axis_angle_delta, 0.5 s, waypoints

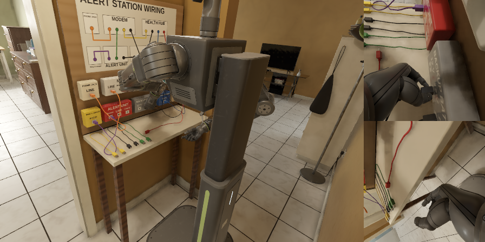R 223 -131 836, 17 98 7, 47 -1 -88, 16, tips 13 19 104, 13 60 105, 6 36 62, -8 34 55, -18 33 50. L 549 -124 911, 65 -42 -63, 18 -72 67, 6, tips 11 -27 104, 14 -52 106, 6 -38 53, -8 -36 47, -18 -35 42. Base. Camera -367 602 1386, 58 -69 -44, -74 -67 7

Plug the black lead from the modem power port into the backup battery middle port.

right position: 0.0 0.0 0.0; rotation: -0.87 0.50 0.00 0.1; gripper: 1.6; thumb: 0.0 0.0 0.0; index: 0.0 0.0 0.0; middle: 0.0 0.0 0.0; ring: 0.0 0.0 0.0; little: 0.0 0.0 -0.1
left position: -0.8 0.4 0.6; gripper: 1.8; thumb: 0.1 0.7 0.0; index: -0.1 -0.7 -0.1; middle: 0.0 0.1 0.4; ring: 0.0 0.2 0.4; little: 0.0 0.1 0.4
base: 0.0 0.0 0.0
